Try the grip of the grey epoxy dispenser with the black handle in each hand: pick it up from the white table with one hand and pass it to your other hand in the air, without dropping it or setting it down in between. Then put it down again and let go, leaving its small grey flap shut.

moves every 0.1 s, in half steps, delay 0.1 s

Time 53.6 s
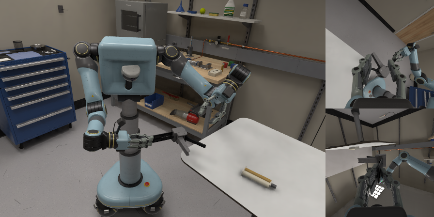C528 R492633431594514530470495595003e419636490 L546602430442564449419448527045e574618518

hold
L500502500
R497500497
R492500483
R497504472501500498500
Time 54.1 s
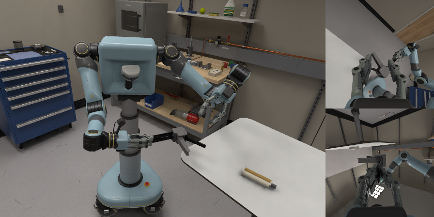C528 R492633431594514530470495595003e419636490 L546602430442564449419448527045e574618518

R522518471
R549534479
R564542490
R562546495
R547540500
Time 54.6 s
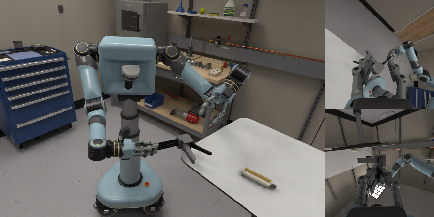C528 R500639425594513531469494595003e421627483 L547602430442564449419448526045e574618518

R530532501
R517524501
R511518501
R504512500
R502506501
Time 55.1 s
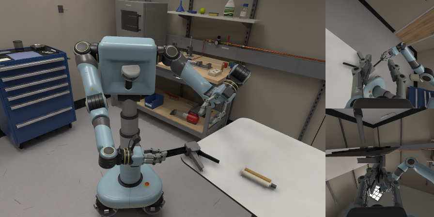C528 R507647425594513530470495595003e424620479 L546602430442564449419448527045e574618518

hold
hold
hold
R500502500499500502539
hold
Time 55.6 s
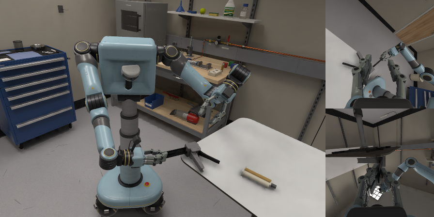C528 R508647425594513530470495595003e424619479 L546602430442564449419448527045e574618518

hold
hold
hold
hold
R497496501
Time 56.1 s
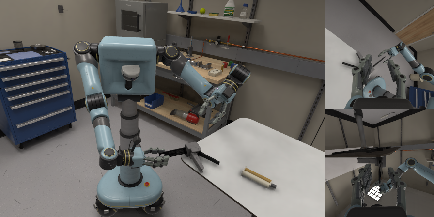C528 R508648425594513530470495595045e424619478 L546602430442564449419448527045e574618518

R489488495
R475480488
R455472479
R439472474
R433476469
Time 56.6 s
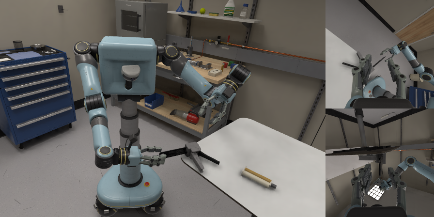C528 R503644422594514530470495595045e422621478 L546602430442564449419448527045e574618518

R435482470
R445486477
R459488483
R477492492
hold
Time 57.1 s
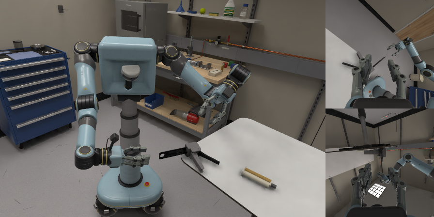C528 R488640415594514530470495595045e414619474 L546602430442564449419448527045e574618518

hold
hold
hold
hold
hold
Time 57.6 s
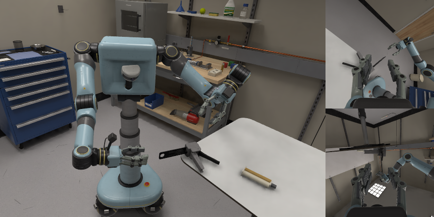C528 R487639415594514530470495595045e413619474 L546602430442564449419448527045e574618518

hold
hold
hold
